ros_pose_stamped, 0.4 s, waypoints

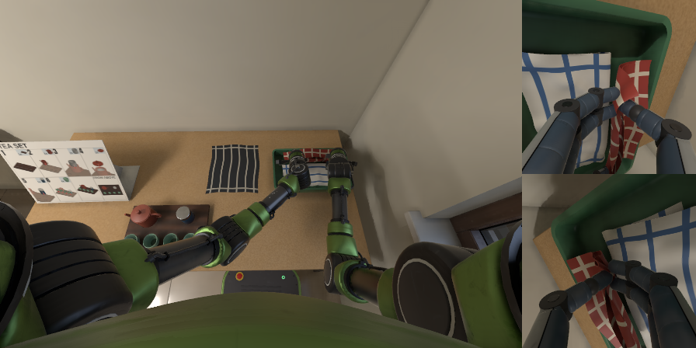R 629 -320 833, 43 -12 -89, -86 23 -45, 0, tips 0 -4 141, 12 8 144, -12 7 144. L 614 -141 833, 44 -4 -90, 90 1 44, 0, tips 0 17 142, 12 4 144, -12 5 143. Base. Camera 99 0 1655, 48 1 -88, 2 -100 0
right_pose: {position: {x: 0.6291, y: -0.3198, z: 0.8335}, orientation: {x: -0.592, y: 0.772, z: -0.184, w: 0.139}}
right_gripper: {position: 0.0000}
right_thumb: {thumb_x: 0.0000, thumb_y: -0.0045, thumb_z: 0.1410}
right_index: {index_x: 0.0115, index_y: 0.0076, index_z: 0.1443}
right_middle: {middle_x: -0.0115, middle_y: 0.0073, middle_z: 0.1439}
left_pose: {position: {x: 0.6140, y: -0.1410, z: 0.8328}, orientation: {x: 0.689, y: 0.689, z: 0.142, w: 0.174}}
left_gripper: {position: 0.0000}
left_thumb: {thumb_x: 0.0000, thumb_y: 0.0171, thumb_z: 0.1425}
left_index: {index_x: 0.0115, index_y: 0.0038, index_z: 0.1436}
left_middle: {middle_x: -0.0115, middle_y: 0.0048, middle_z: 0.1434}
base: {forward: 0.0000, left: 0.0000, turn_left: 0.000}

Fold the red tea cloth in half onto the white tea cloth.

right_pose: {position: {x: 0.5941, y: -0.3218, z: 0.8184}, orientation: {x: -0.592, y: 0.772, z: -0.185, w: 0.140}}
right_thumb: {thumb_x: 0.0000, thumb_y: 0.0156, thumb_z: 0.1288}
right_index: {index_x: 0.0115, index_y: -0.0100, index_z: 0.1359}
right_middle: {middle_x: -0.0115, middle_y: -0.0095, middle_z: 0.1357}
left_pose: {position: {x: 0.5792, y: -0.1416, z: 0.8178}, orientation: {x: 0.689, y: 0.689, z: 0.142, w: 0.174}}
left_thumb: {thumb_x: 0.0000, thumb_y: -0.0063, thumb_z: 0.1310}
left_index: {index_x: 0.0115, index_y: 0.0218, index_z: 0.1326}
left_middle: {middle_x: -0.0115, middle_y: 0.0209, middle_z: 0.1330}
base: {forward: -0.0001, left: 0.0002, turn_left: 0.000}
